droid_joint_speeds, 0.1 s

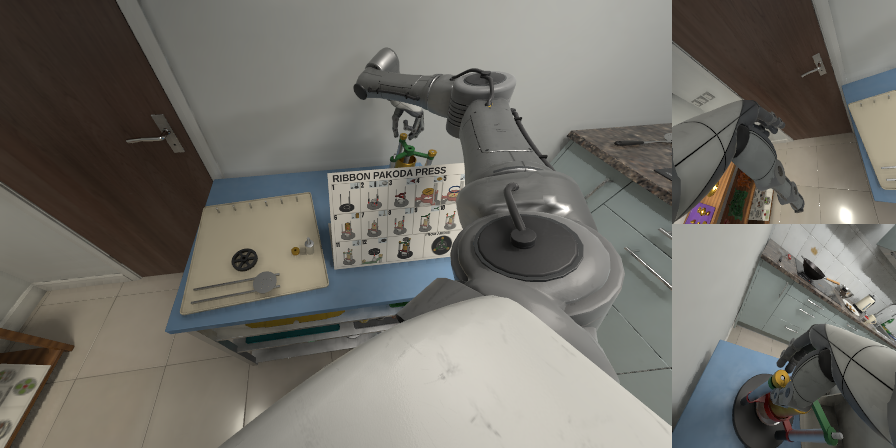R joints 68 70 -73 61 72 -109 138, 606 -688 223, 0 -1 -100, -72 -70 0, 34, tips 14 25 134, 25 76 136, 7 75 135, -11 44 71. L joints 61 70 -19 125 75 -106 57, 583 313 465, 0 0 -100, -100 0 0, 104, tips 9 10 133, 25 -112 135, 7 -113 135, -11 -113 131. Torso joints 751. Base. Head -35 50. Camera 119 -45 644, 52 -37 -77, -57 -82 0

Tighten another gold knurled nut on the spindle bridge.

[-0.06, 0.60, -0.21, 1.16, -0.29, 0.69, -0.82, 0.67, 0.000, 0.000, 0.000, 0.000, 0.000, 0.000, 0.000, 0.000, 0.000, 0.000, 0.000, 0.000, 0.06, 0.01, 0.01, -0.02, 0.04, -0.04, 0.00, 0.00, 0.000, 0.000, 0.000, 0.000, 0.000, 0.000, 0.000, 0.000, 0.000, 0.000, 0.000, 0.000, -0.023, 0.000, 0.000, 0.00, 0.00, 0.00]
